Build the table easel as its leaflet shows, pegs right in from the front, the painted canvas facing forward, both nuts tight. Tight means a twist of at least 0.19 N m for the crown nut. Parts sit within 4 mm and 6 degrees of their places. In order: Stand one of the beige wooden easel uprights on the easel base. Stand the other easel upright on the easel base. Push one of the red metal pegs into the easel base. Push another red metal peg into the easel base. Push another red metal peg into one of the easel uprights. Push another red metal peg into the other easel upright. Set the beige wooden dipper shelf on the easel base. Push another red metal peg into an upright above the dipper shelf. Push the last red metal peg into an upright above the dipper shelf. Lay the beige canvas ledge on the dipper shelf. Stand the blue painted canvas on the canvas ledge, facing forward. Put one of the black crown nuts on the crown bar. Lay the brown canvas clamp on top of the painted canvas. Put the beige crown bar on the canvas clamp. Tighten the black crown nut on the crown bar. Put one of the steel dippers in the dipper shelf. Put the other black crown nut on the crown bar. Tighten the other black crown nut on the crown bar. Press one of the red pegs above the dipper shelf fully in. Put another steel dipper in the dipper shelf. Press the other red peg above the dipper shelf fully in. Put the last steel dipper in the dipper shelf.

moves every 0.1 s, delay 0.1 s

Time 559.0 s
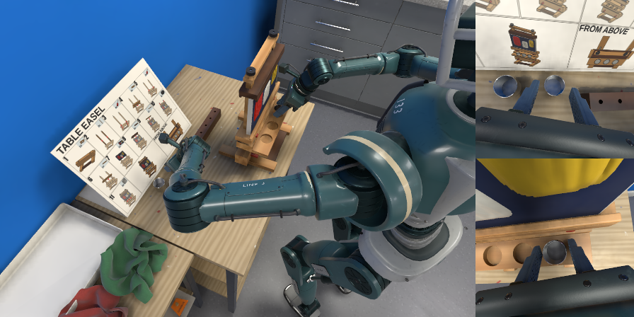C555 R539697443454588514528500596046e637655454 L450719401454582534559500581052e481634320

R507484496500500501500 L496509504
R505484491501500504500 L496507503
R504487485502500507488 L497505503
R501492479503500510500 L497504502
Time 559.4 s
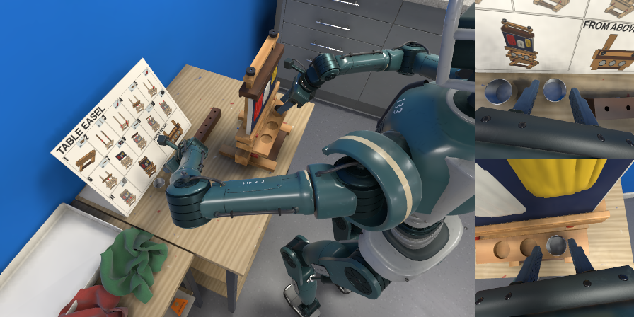C555 R542690439451586515528500596046e640654455 L448723403454582534559500581052e481636323

R497495476503499512477 L498503501500500500492
R495496474503499513500
R495495473504499514484 L500500500500500500486
R493497471504499514500
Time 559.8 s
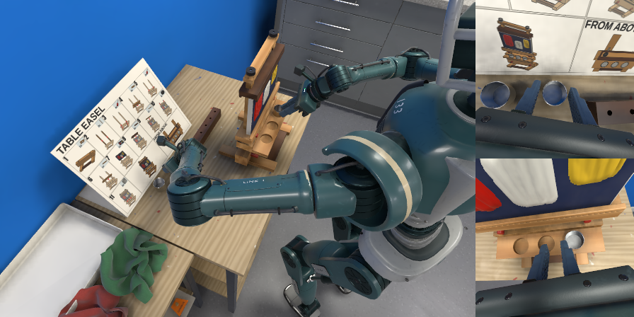C555 R541688431438576517527500596020e642658453 L447724403454582534559500581044e481636324

R489500470503499513489 L500500500500500500494
R484505469503499513500e490522483
R480509468504499513500e487523479
R479511471504500512500e487523477
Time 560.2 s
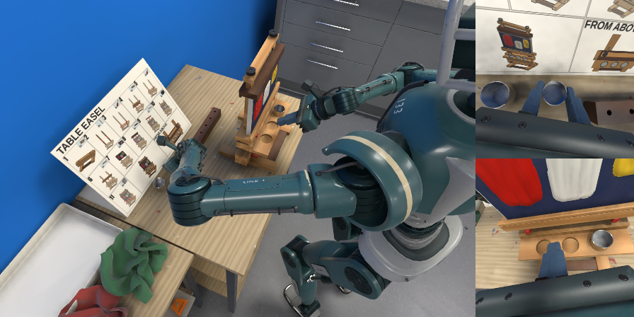C555 R536688418424561520526500597000e640667447 L447724403454582534559500581037e481636324

R480511475503500511500e488520478
R482510484502499507500
R484508493501499504500
R489506498
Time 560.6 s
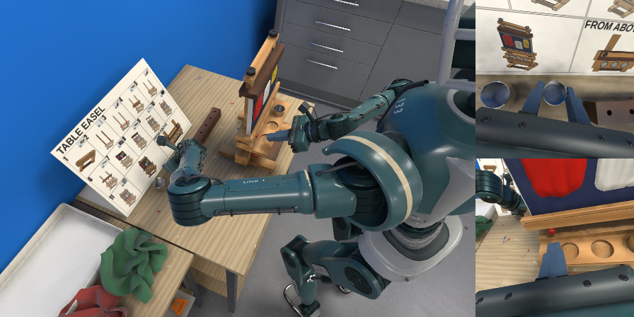C555 R528693407415548522525499597000e635675438 L447724403454582534559500581037e481636324

R493504500
hold
hold
hold
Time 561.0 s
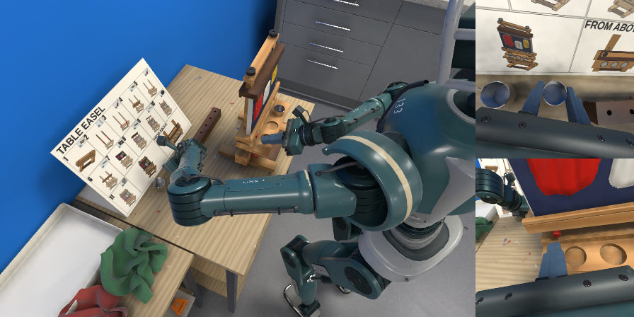C555 R524695407414547522525500597000e633676437 L447724403454582534559500581037e481636324

R499500501
R497499502
R495499503
R494499503
R495500502
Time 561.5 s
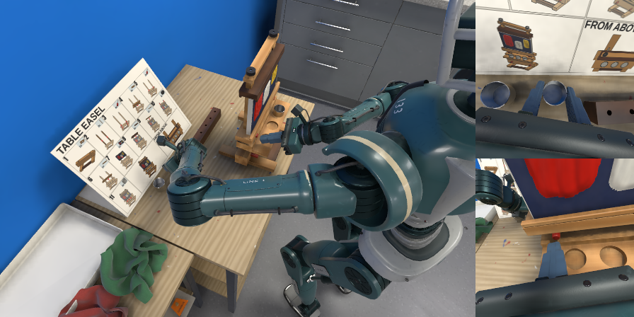C555 R523694407414547522525500597000e632676437 L447724403454582534559500581037e481636324

R497500502
R498500501
R498499501
hold
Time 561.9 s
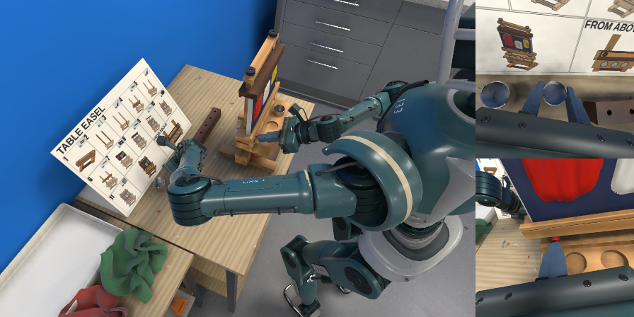C555 R521694408414547522525500597000e631675437 L447724403454582534559500581037e481636324

R498499501
hold
R498499501
R498499501500500501500
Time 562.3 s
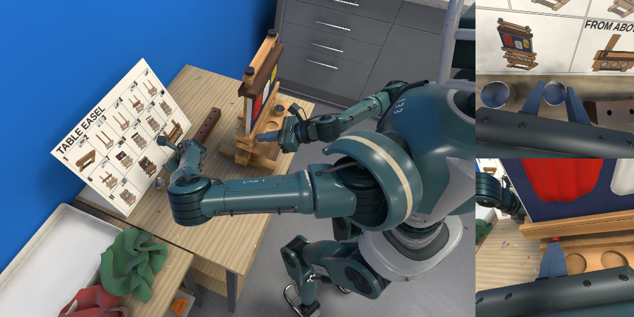C555 R521694408415547522525500597000e631675437 L447724403454582534559500581037e481636324

R497499501
hold
R497499501
hold
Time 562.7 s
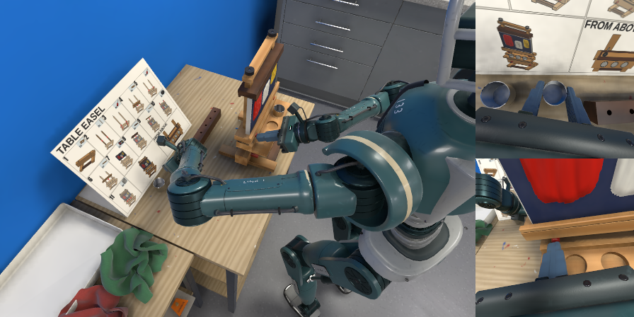C555 R521694408414547522525500597000e631675437 L447724403454582534559500581037e481636324

hold
hold
hold
R499500500 L501498499
